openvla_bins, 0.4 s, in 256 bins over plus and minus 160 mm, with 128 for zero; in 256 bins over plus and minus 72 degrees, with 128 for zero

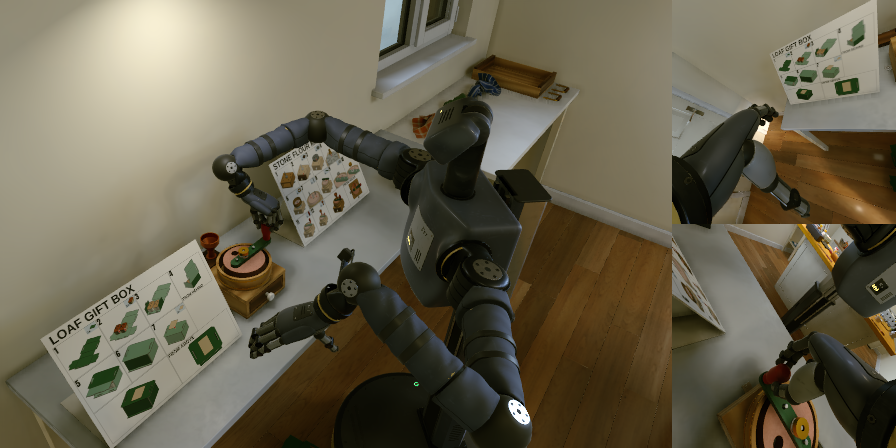R -204 4 1558, -7 79 61, 100 10 -1, 23, tips 15 27 125, 24 65 126, 6 65 126, -10 40 66, -22 39 60. L -79 239 1022, -7 79 61, 100 6 4, 96, tips 15 28 114, 21 -121 114, 4 -122 115, -13 -122 112, -29 -118 91. Base. Camera 1954, 7 -79 -61

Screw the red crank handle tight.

128 128 128 128 131 130 15 131 151 117 126 116 123 128 117 123 128 128 124 129 129 124 128 128 128 128 128 128 255 128 128 128 128 128 128 128 128 128 128 128 128 128 128 128 128 128 128
